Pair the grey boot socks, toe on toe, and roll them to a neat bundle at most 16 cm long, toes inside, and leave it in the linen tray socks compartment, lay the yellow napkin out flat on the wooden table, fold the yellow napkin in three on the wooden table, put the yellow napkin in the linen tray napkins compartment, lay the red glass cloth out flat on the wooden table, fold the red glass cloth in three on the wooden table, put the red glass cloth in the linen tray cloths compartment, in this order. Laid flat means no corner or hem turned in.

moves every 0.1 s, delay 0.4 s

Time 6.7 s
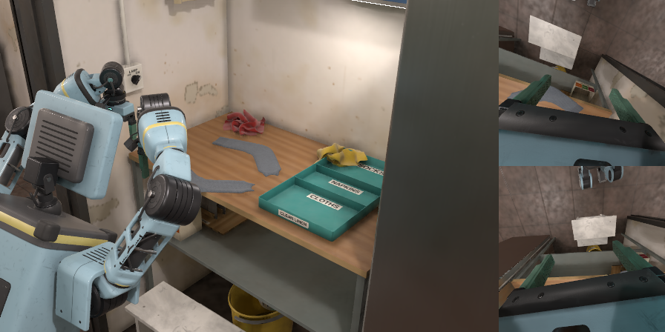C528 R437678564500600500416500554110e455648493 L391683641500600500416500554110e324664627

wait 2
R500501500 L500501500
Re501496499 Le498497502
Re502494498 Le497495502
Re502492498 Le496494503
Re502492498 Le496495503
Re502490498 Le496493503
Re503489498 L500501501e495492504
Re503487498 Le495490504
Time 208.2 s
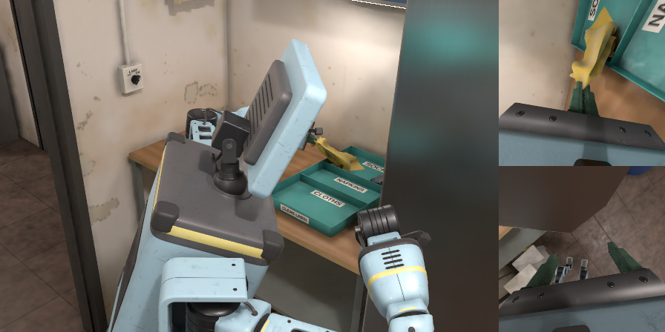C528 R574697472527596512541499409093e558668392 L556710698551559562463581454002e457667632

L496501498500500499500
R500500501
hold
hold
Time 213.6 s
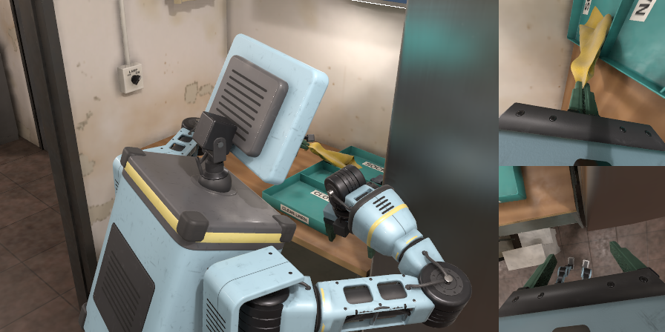C528 R560698521519595523579499438100e585669443 L549713694552556565465583456002e454670621

L531500484500504500500 B502501522
L529500486500504500500 B502501521
L527500486500504500500 B501500520
L525499487500504500500 B501500518
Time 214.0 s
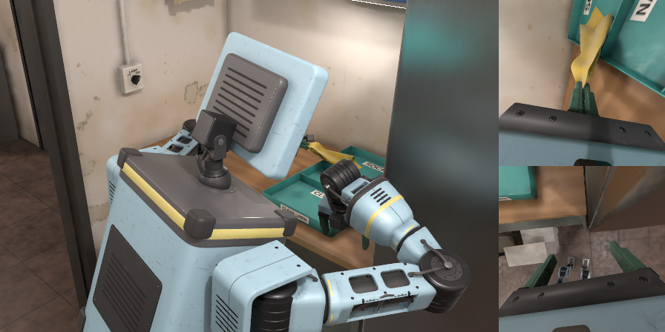C528 R557699528517596524582499443100e588668452 L548714695552556565465583456002e455670618

L522499488501503500500 B501500516
L519499490501503500500 B502501513
L516500493500502500500 B501501511
L512500495 B501500509
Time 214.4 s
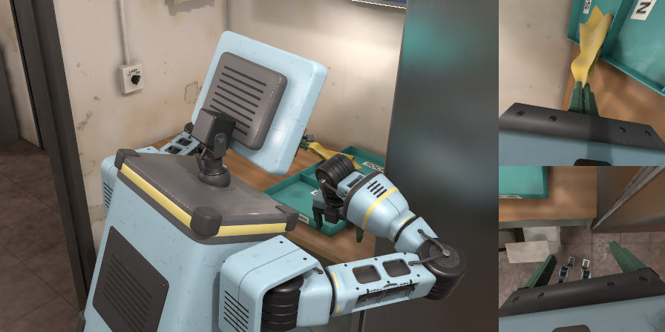C528 R554699535516596525586499449100e590668461 L548714695552556565465583456002e457671616

L507500495500501500500 B501500506
L504499497
hold
hold
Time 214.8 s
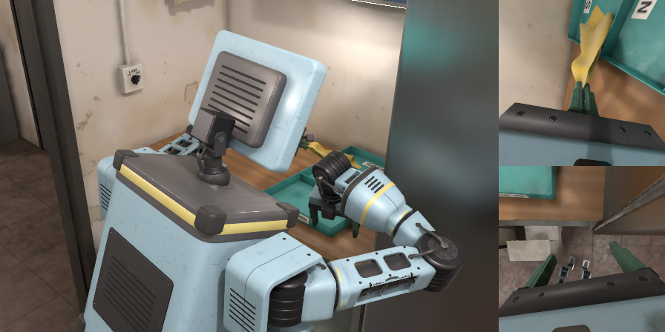C528 R552699539515596526588499452100e591668467 L548714695552556565465583456002e458672614

hold
hold
hold
hold
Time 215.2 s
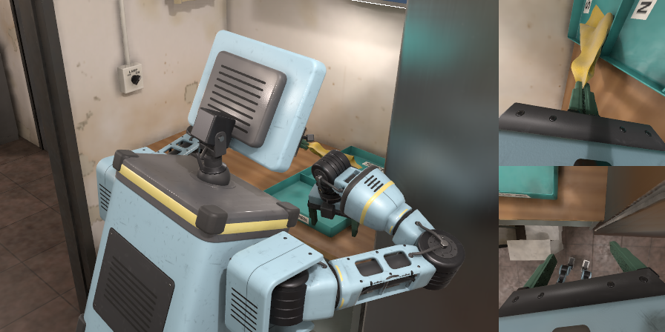C528 R552699540514596526588499453100e591668469 L548714695552556565465583456002e459672613

R496500506501499500500e499493503
R493500513502497499500e497487508
R489500520502496499500
R487501527503495499500
R485502533505494498500
R485502536505493498500
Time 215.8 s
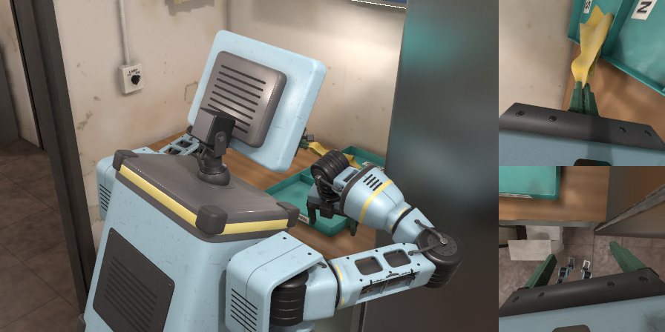C528 R551699542514595527589500454100e591667469 L548714695552556565465583456002e459672613

R487503538505492498500
R489504539506492498500
R493504539506493498500
R497504540506494498500
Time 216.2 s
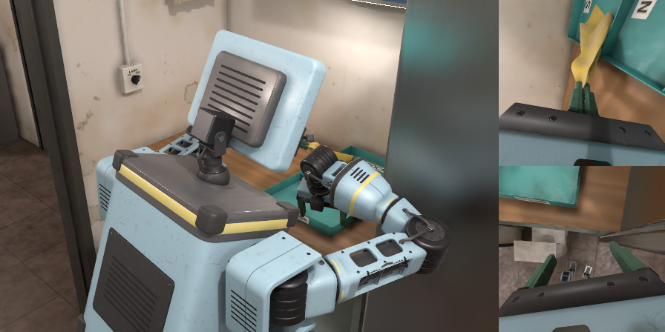C528 R545699554514593533592500462100e587666478 L548714695552556565465583456002e459672613

R500506539506496499500e489502516
R504507539505497499500
R507507538505497499500
R509509538505498499500
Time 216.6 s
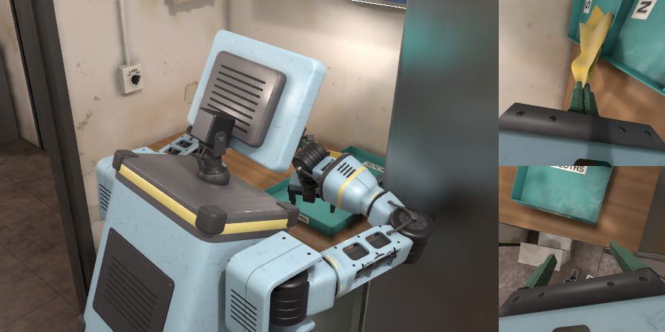C528 R541701571512590541596500472100e582667488 L548714695552556565465583456002e459672613

R510511537505498499500
R510512536505498499500
R512513536505498499500
R512515536505498499500
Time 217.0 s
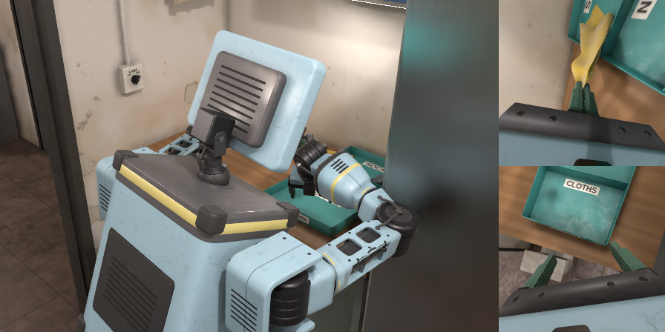C528 R542704586511587547597500476100e576668496 L548714695552556565465583456002e459672613

R512518534506498499500
R511520532506498499500
R510525527504498499500
R507530522503499499500
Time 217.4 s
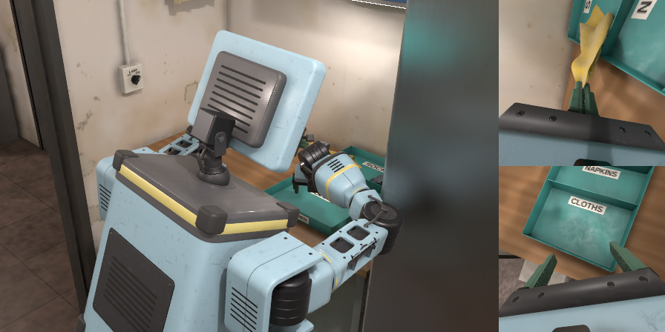C528 R547710604511583554598500480100e569672502 L548714695552556565465583456002e459672613

R505532515
R504530510
R503524506
R502517503
